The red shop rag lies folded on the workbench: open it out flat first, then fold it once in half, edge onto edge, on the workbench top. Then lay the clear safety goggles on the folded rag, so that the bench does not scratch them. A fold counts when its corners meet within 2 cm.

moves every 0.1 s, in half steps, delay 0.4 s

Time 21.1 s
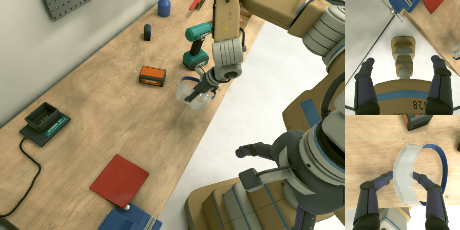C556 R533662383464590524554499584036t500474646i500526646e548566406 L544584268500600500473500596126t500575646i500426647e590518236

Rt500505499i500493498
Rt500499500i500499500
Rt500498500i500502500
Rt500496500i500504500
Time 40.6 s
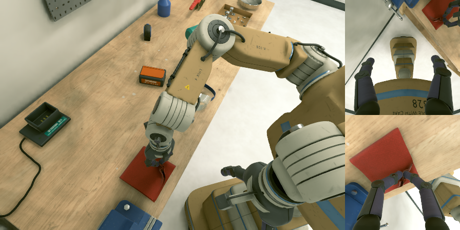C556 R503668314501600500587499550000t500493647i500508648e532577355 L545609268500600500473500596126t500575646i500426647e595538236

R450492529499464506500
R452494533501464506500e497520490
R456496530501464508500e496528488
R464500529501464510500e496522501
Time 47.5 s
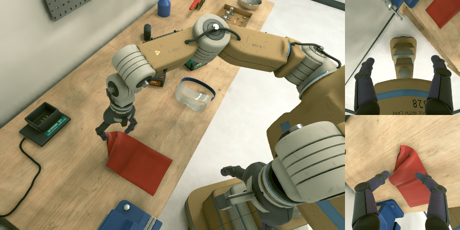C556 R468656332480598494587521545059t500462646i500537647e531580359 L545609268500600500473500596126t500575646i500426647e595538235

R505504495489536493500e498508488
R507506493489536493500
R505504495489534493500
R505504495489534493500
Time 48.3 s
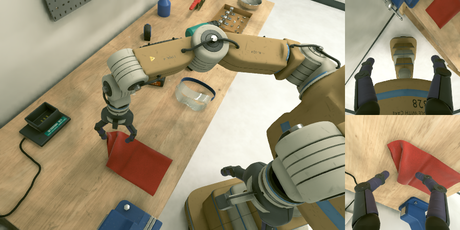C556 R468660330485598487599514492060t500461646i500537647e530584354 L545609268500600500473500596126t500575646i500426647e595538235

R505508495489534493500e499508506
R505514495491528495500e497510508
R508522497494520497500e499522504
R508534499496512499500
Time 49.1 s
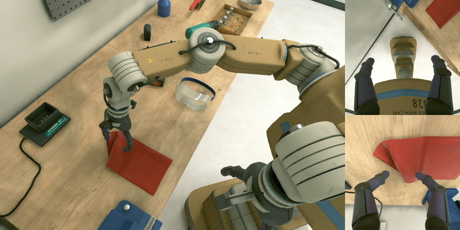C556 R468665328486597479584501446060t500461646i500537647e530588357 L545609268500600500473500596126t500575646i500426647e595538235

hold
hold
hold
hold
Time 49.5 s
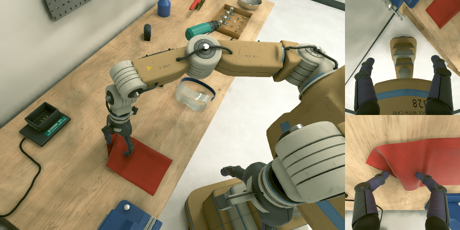C556 R468672328486597479583500445060t500461646i500537647e530593357 L545609268500600500473500596126t500575646i500426647e595538235

hold
R508496499
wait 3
R506498499
R508502501
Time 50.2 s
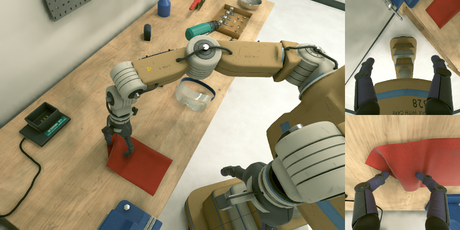C556 R468673328486597479583500445060t500461646i500537647e530593357 L545609268500600500473500596126t500575646i500426647e595538235

R508504501498502500500
R506506499
R506506499
R506506499
R506496499
hold
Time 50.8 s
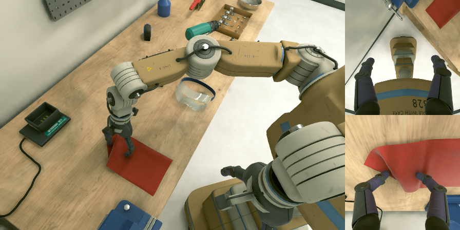C556 R468673328486597478583500444060t500461646i500537647e530593358 L545609268500600500473500596126t500575646i500426647e595538235

hold
hold
hold
hold
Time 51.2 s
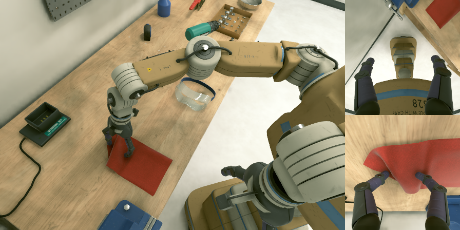C556 R468674328486597478583500444060t500461646i500538647e530594358 L545609268500600500473500596126t500575646i500426647e595538236

hold
R508498501502498502500
hold
R506500499
R506500499t500497500i500504500
hold
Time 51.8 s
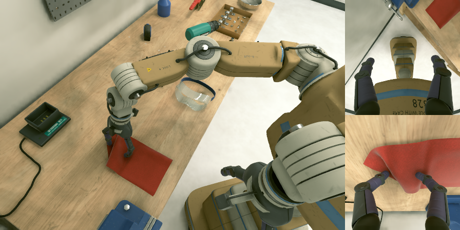C556 R468674327486597478583500444060t500461646i500538647e530594358 L545609268500600500473500596126t500575646i500426647e595538235

R504500501t500493500i500508500
Rt500493500i500508500
R504500499t500492500i500511500
R504500499t500493500i500510500
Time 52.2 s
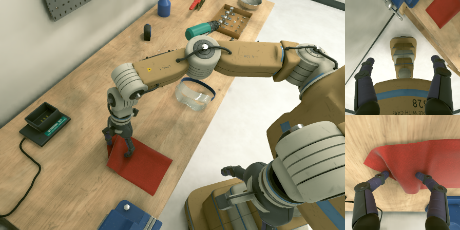C556 R468674328485597479583501445061t500461646i500538646e530594358 L545609268500600500473500596126t500575646i500426647e595538235

R504498501t500492500i500512500
R504500501t500494500
R502500500t500493500i500510500
R504498499
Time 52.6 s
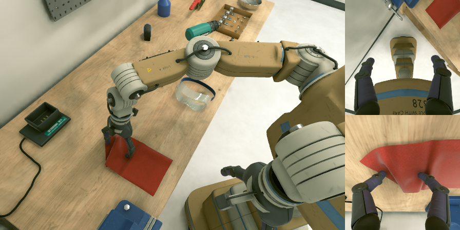C556 R468674328485597479583500445075t500453646i500545646e530594358 L545609268500600500473500596126t500575646i500426647e595538236

R504498499t500493499i500508499
R504500501
R504500501t500493499i500507499
R504498501i500505500
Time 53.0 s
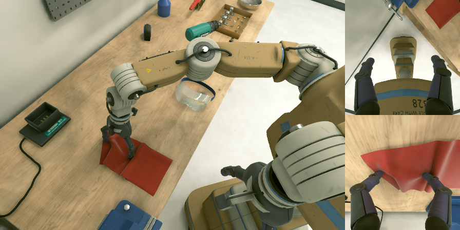C556 R467674328485597479583500445094t500445646i500555646e530594357 L545609268500600500473500596126t500575646i500426647e595538236

R504498499t500494500i500507500
R504498499i500505500
R504498499t500495499i500506499
R504500499t500500501i500503500
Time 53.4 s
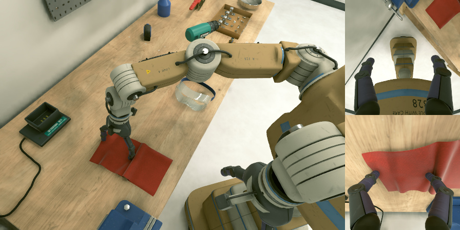C556 R467675329485597479583500445108t500438645i500562646e530595356 L545609268500600500473500596126t500575646i500426647e595538236

R504498501t500500501i500505500
R504498501i500503500
R504500501t500498500i500504500
R504500501i500502500
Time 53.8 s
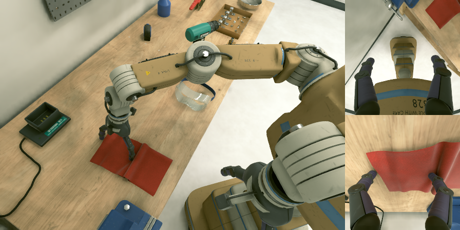C556 R466675329486597479583500445121t500431645i500569646e530595354 L545609268500600500473500596126t500575646i500426647e595538236

Rt500498500i500500501
Ri500498502
R506498499t500499501i500496502
Ri500495502
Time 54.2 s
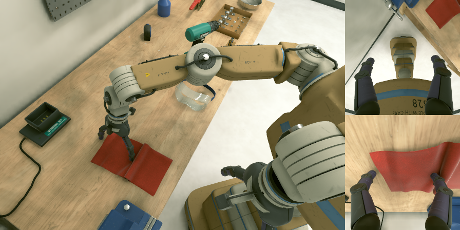C556 R466675329486597479583500445126t500431646i500574645e530595353 L545609268500600500473500596126t500575646i500426647e595538236

Ri500495501
Rt500501500i500494502
Ri500494502
R506494499500500500500i500493502
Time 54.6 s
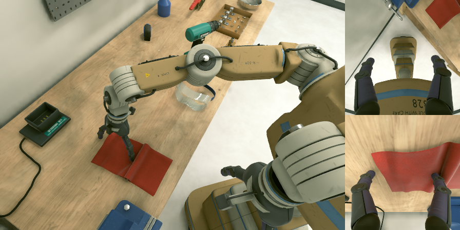C556 R465675329486597478583500445126t500428646i500575646e530596352 L545609268500600500473500596126t500575646i500426647e595538236

R506488499t500501500
R506480499502500502500i500494501
R508464497502498502500i500499500
R513452494502496500500t500506500i500496499
R526454484506488499500t500511500i500491499
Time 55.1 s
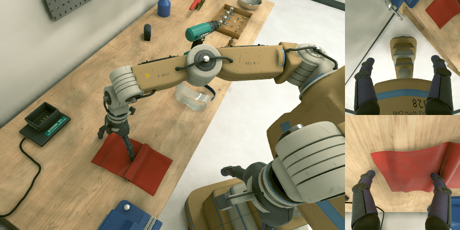C556 R466675329486597478583499445126t500429646i500572647e530596352 L545609268500600500473500596126t500575646i500426647e595538236

R537460477510482497500t500511500i500490499
R546468467511476494500t500508500i500490500
R553476458513470494500t500506500i500489500
R557482458515468494500t500505500i500488500e508472471
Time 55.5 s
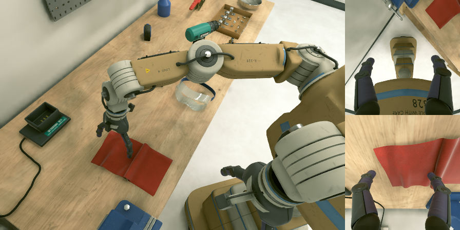C556 R466668329486597479584500446118t500431646i500566647e530591352 L545609268500600500473500596126t500575646i500426647e595538236

R557484458513468494500t500506500i500489500e510476468
R555490458512468496500t500507500i500488500
R553496458510466497500t500508500i500489500
R549502461508466497500t500508500i500495500
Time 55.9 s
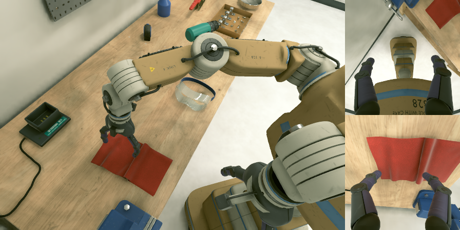C556 R473662322492599485592501461092t500444647i500553647e531585349 L545609268500600500473500596126t500575646i500426647e595538235

R547506459506466499500t500508500i500496500
R549506459506464501500t500508500i500497500
R547504459506466499500t500500499i500498500
R545504461506468499500t500503499i500492499
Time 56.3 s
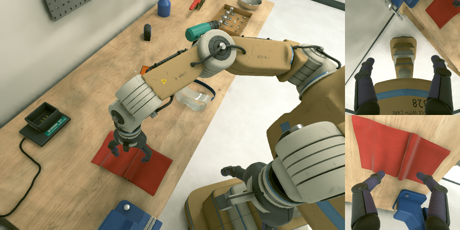C556 R484660313498600493599501485069t500452647i500538647e532580345 L545609268500600500473500596126t500575646i500426647e595538236

R542506466504470499500t500505500i500499500
R531504476502478500500t500505500i500496499
R520500485502486500500i500503500
R511498492t500501500
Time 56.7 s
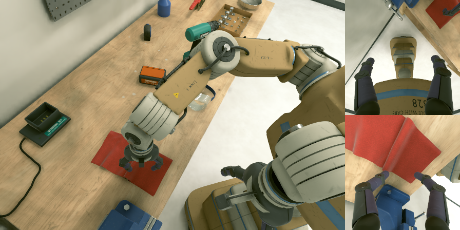C556 R493662305499600497599501510057t500461646i500535647e533579342 L545609268500600500473500596126t500575646i500426647e595538236

hold
hold
hold
hold
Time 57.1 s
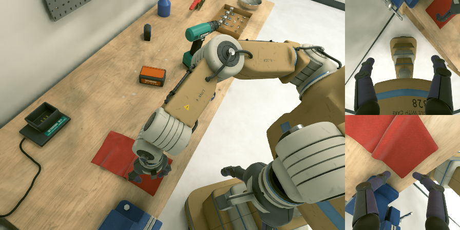C556 R499663299499600500596501527049t500465646i500531646e534578338 L545609268500600500473500596126t500575646i500426647e595538236

R502498502
hold
R502498500
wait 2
R504498501
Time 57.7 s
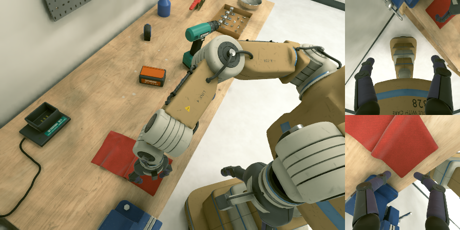C556 R499663299500600500596501528051t500466646i500534646e534578338 L545609268500600500473500596126t500575646i500426647e595538236

R504502501
R504508501
R504518501
R503524504
R503528504
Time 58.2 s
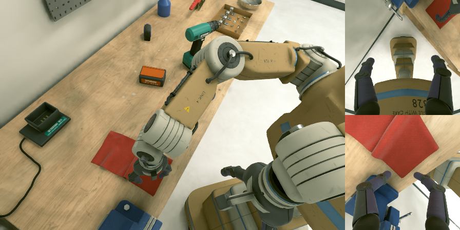C556 R498664299500600500596501528051t500466646i500534646e534579338 L545609268500600500473500596126t500575646i500426647e595538236

R505528503
R504520501
R504512501500500500500
hold
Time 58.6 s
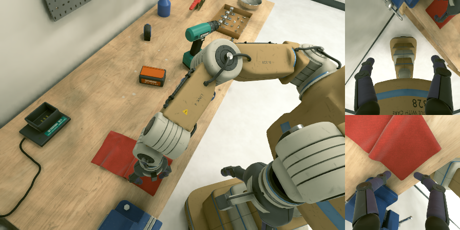C556 R498667299500600500596500528051t500466646i500534646e534581338 L545609268500600500473500596126t500575646i500426647e595538236

hold
hold
R504500499
R504504499502500500500
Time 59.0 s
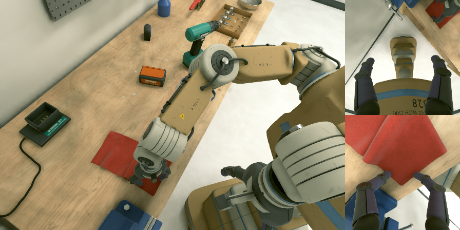C556 R498673300500600500596500528051t500466646i500534646e533584338 L545609268500600500473500596126t500575646i500426647e595538236

R504506499
R504506499
R504506499
R504496499
hold
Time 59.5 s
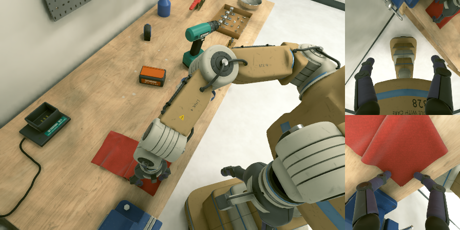C556 R499674300500600500596500528051t500466646i500534646e533585338 L545609268500600500473500596126t500575646i500426647e595538236

hold
hold
hold
hold
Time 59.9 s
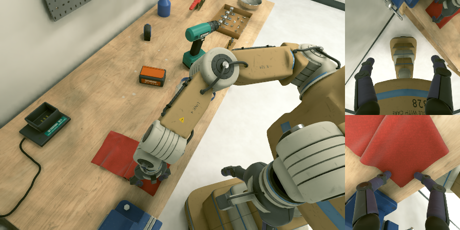C556 R499674300500600501596500528052t500466646i500534646e533585337 L545609268500600500473500596126t500575646i500426647e595538236

hold
R504498501498502500500
R504498499
R508500497500500500500
R513500494
R519498491
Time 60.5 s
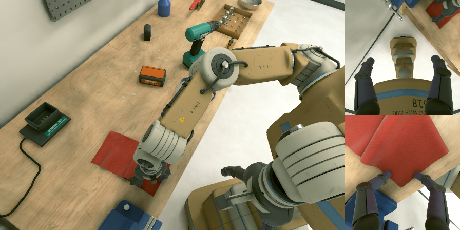C556 R498674300500600501596500528052t500466646i500534646e533585337 L545609268500600500473500596126t500575646i500426647e595538236

R523498489
R524500487
R524498487i500501501
R519498491
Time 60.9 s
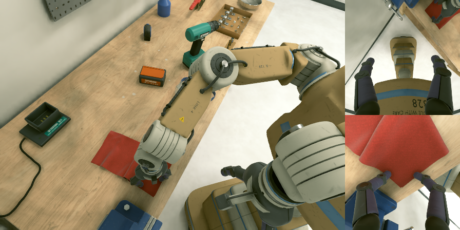C556 R499674299500600500596500527051t500466646i500533646e533585337 L545609268500600500473500596126t500575646i500426647e595538236

R511500494
hold
R506500499
hold
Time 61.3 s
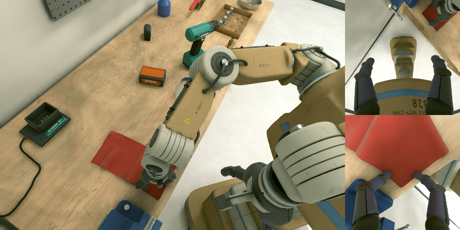C556 R503674296500600500596500527051t500466646i500533646e533585337 L545609268500600500473500596126t500575646i500426647e595538236

hold
hold
Ri500502500
R504498499
Ri500503501
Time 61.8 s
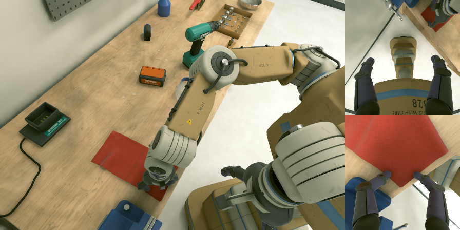C556 R505674296500600500596500527051t500466646i500533646e533585337 L545609268500600500473500596126t500575646i500426647e595538236

hold
Rt500501500i500499500
Rt500505500i500493499
Rt500509498i500487497
Rt500510498i500486497
Rt500509498i500488497
R502498500i500493499
Rt500495502i500509503
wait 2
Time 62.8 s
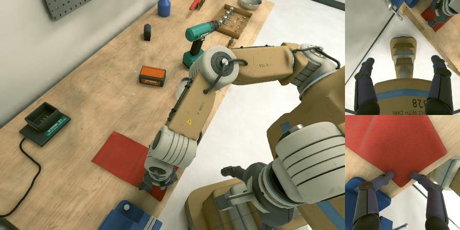C556 R505674296500600500596500527032t500474645i500523644e533585337 L545609268500600500473500596126t500575646i500426647e595538236

Rt500496501
Ri500504501
Ri500504501
Ri500505501
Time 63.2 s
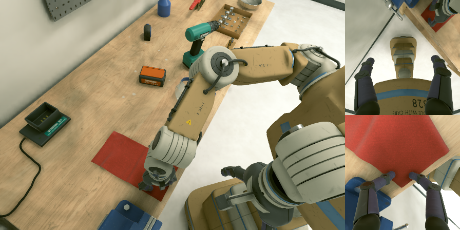C556 R505674296500600500596500527033t500474645i500523646e533585337 L545609268500600500473500596126t500575646i500426647e595538236

Rt500501500i500499500
Rt500505499i500493499
Rt500508498i500488497
Rt500509498i500487497
Ri500492498
Rt500494502i500509503
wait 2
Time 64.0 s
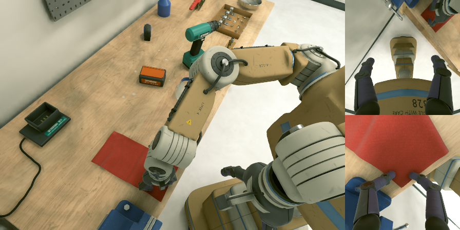C556 R505674296500600500596500527027t500477645i500521645e533585337 L545609268500600500473500596126t500575646i500426647e595538236

Ri500505501
Ri500505501
hold
Rt500498501i500505501
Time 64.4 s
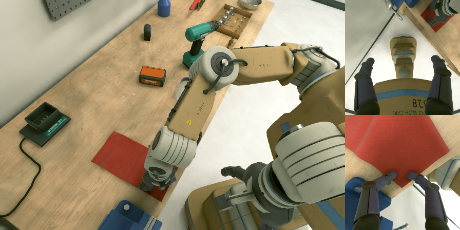C556 R505674296500600500596500527027t500477645i500520646e533585337 L545609268500600500473500596126t500575646i500426647e595538236

Rt500499500i500502500
Rt500503499i500495499
Rt500507498i500490497
Rt500508498i500487497
Rt500507498i500490497
R504498499t500496502i500507503
R504500499t500495502i500506503
Rt500498502i500506503
